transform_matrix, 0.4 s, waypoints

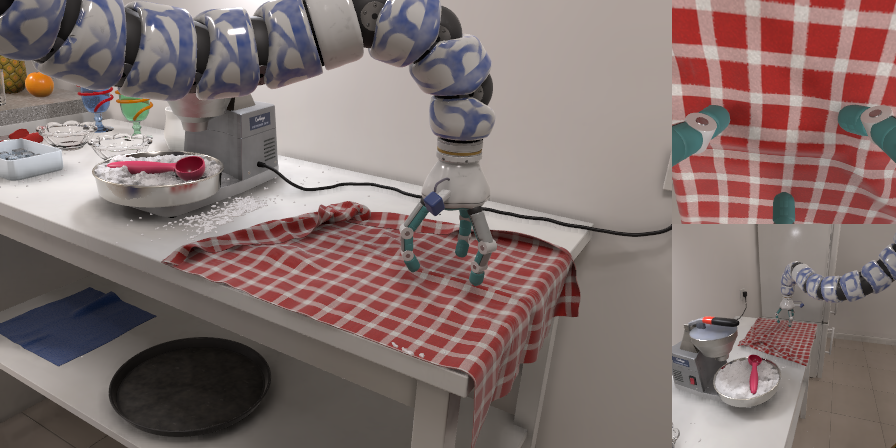R 627 -590 43, 2 -2 -100, 41 91 -1, 86, tips 0 -51 147, 44 25 147, -44 26 147. Camera -137 -893 406, 78 51 -36, 56 -83 3
matrix: -0.912 0.409 0.024 0.627 0.409 0.912 -0.018 -0.590 -0.030 -0.006 -1.000 0.043; gripper: 0.086; thumb: 0.000 -0.051 0.147; index: 0.044 0.025 0.147; middle: -0.044 0.026 0.147

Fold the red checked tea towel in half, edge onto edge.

matrix: -0.994 0.066 0.087 0.702 0.063 0.997 -0.042 -0.447 -0.089 -0.037 -0.995 0.068; gripper: 0.102; thumb: 0.000 -0.059 0.146; index: 0.051 0.030 0.146; middle: -0.051 0.029 0.147
